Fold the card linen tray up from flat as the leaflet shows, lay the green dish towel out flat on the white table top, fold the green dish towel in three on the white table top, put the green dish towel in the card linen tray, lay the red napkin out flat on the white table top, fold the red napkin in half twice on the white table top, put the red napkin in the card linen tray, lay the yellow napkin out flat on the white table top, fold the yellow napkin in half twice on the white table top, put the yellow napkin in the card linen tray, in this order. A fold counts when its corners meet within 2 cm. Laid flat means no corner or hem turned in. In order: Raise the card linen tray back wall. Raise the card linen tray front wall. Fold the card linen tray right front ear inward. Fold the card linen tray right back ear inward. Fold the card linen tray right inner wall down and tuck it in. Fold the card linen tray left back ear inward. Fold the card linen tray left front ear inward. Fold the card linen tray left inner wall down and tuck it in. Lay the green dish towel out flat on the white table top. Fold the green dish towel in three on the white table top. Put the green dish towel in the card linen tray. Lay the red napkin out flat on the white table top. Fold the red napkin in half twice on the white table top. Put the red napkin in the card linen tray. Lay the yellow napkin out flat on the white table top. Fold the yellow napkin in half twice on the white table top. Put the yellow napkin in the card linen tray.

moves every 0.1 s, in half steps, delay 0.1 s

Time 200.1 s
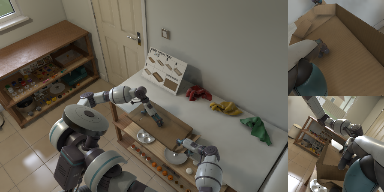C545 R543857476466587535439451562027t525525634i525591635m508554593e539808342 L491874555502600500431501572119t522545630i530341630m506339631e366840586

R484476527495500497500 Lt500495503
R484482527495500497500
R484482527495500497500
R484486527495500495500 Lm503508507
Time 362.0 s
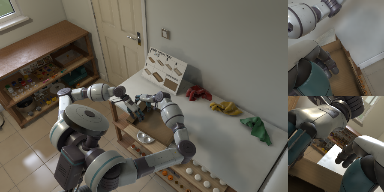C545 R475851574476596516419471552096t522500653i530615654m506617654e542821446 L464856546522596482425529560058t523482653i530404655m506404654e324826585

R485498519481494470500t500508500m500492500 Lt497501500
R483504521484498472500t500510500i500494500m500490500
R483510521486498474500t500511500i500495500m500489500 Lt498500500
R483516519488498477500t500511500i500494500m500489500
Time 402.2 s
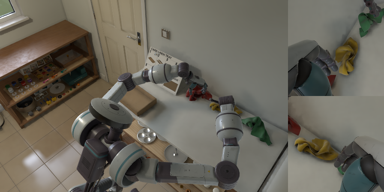C545 R622821519500600500565500576074t521511653i530605655m505605655e583782387 L582820575500600500401500484074t521489653i530395655m506395654e448799590

hold
hold
R524508513500502500500i500499500m500499500
R548516523500506500500t500501500m500498500
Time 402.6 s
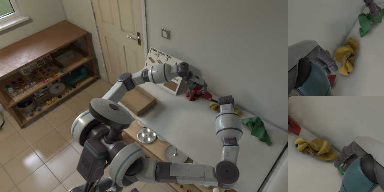C545 R622821519500600500565500576074t521511653i530605655m505605655e583782387 L582820575500600500401500484074t521489653i530395655m506395654e448799590

R561524531500508500500t500503500m500499500
R561526531500508500500t501508500i500496500m500498500
R564530533500508500500t500502500i500498500m500498500e506504550
R568536534500510498500t500502500i500498500e504504554
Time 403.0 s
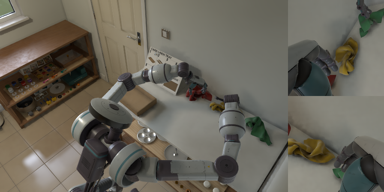C545 R634825525499600500569501572067t522516653i530603655m505604655e584784395 L582820575500600500401500484074t521489653i530395655m506395654e448799590

R570544536500510498500t500499500i500499500e505512560
R572550534502510498500t500501500e503518558
R570558534502512498500t500506500i500496500m500498500
R568554534502512498500t500502500i500497500m500497500
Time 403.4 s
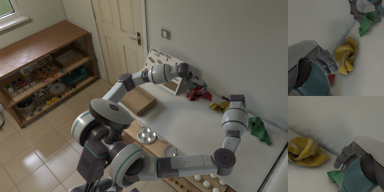C545 R649835532499600500574501567065t522516653i530601655m506602655e585787407 L582820575500600500401500484074t521489653i530395655m506395654e448800590

R557566530500512498500i500499500m500499500
R553562528499512496500t500504499i500496499m500497499
R544564526499510496500t500501500i500497500m500497500
R538562521t500501500i500498500m500498500e494524543
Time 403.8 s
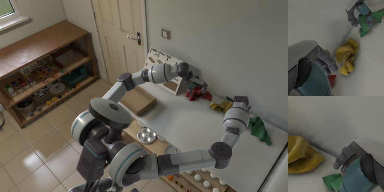C545 R660847538499600499579502561058t522520653i530597654m506599654e585792420 L582820575500600500401500484074t521489653i530395655m506395654e448798590

R533562515502502498500t500506500i500496500m500497500e495524535
R526560512t500502500i500498500
R520560511m500499500
R518554509m500498500
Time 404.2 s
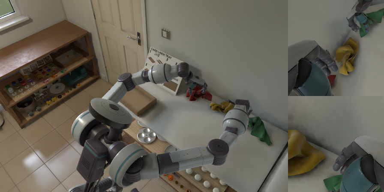C545 R667860541499600500580501560051t522523653i530594654m506596654e584797429 L582820575500600500401500484074t521489653i530395655m506395654e448799590

R511534504
hold
hold
hold
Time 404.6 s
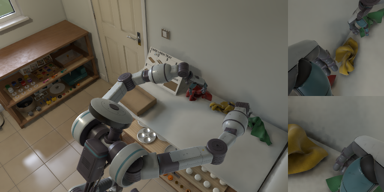C545 R668866542499600500580501560052t522522653i530594655m506595654e583802432 L582820575500600500401500484074t521489653i530395655m506395654e448799590

hold
hold
R500504500
R500506500
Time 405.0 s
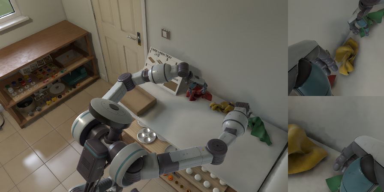C545 R668866542500600500580500560052t522522653i530594655m506594654e583801432 L582820575500600500401500484074t521489653i530395655m506395654e448799590

R500508500
R500508502
R500510500
R498510500
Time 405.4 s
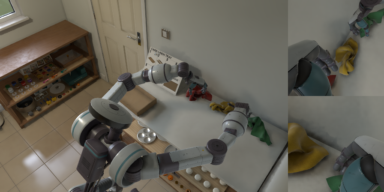C545 R668867542500600500580500560052t522522653i530594655m506594654e583802432 L582820575500600500401500484074t521489653i530395655m506395654e448799590

R498510500
R498510502
R498512500
R500500500
